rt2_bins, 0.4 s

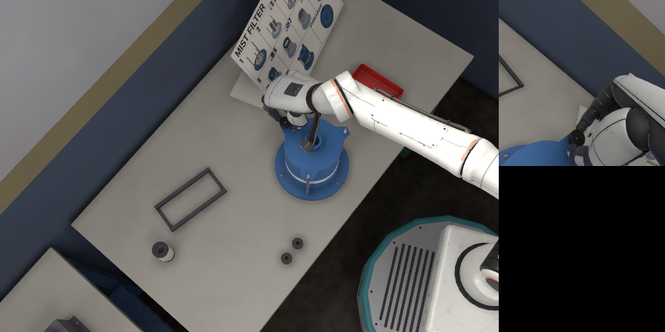R 654 -206 1054, 1 -1 -100, 96 -30 1, 11, tips 22 44 177, 22 89 179, 10 63 90, -15 60 80, -31 59 72. Camera 474 298 2308, 18 -27 -95, -95 -29 -9

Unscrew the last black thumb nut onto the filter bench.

0 128 128 128 128 129 174 255 128 128 128 128 128 128 128 128 128 128 128 128 128 128 128
